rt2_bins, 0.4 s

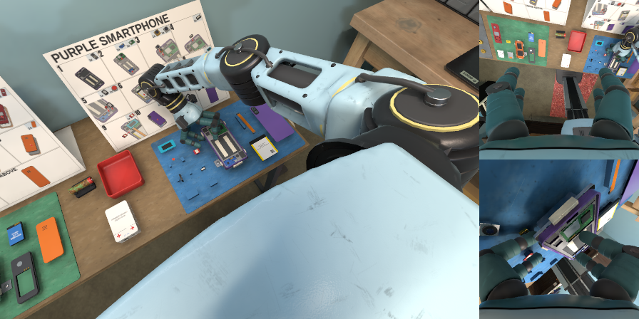R 437 -208 854, -63 -20 -75, -45 -69 56, 50, tips 19 -33 117, 19 34 117, -19 34 117, -19 -34 117. L 508 172 1317, 0 0 -100, 0 -100 0, 112, tips 19 66 131, 19 -66 131, -19 -66 131, -19 66 131. Base. Head -40 64. Camera 102 -43 1461, 33 -28 -90, -65 -76 0

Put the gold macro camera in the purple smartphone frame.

0 133 132 128 128 128 128 133 128 126 128 128 128 128 128 128 128 128 128 128 128 128 128 128 128 128 0 128 128 128 128 128 128 128 128 128 128 128 128 128 128 128 128 128
